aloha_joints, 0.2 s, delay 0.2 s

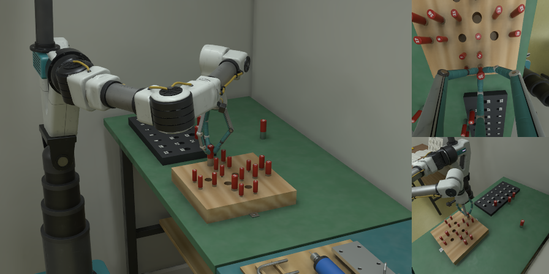R joints 104 72 -95 116 -83 93 78, 415 -286 959, -2 3 -100, -82 57 3, 14, tips 0 -12 198, 11 6 199, -14 8 199. Torso joints 317. Base. Camera -356 -1986 1819, 37 84 -40, 91 -41 0
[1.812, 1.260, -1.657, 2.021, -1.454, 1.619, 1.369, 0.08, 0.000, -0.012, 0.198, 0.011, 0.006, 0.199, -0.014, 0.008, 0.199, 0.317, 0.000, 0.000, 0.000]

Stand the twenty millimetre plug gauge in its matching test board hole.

[1.805, 1.261, -1.660, 2.025, -1.461, 1.611, 1.371, 0.00, 0.000, 0.001, 0.193, -0.011, -0.003, 0.190, 0.008, -0.004, 0.189, 0.317, 0.000, 0.000, 0.000]
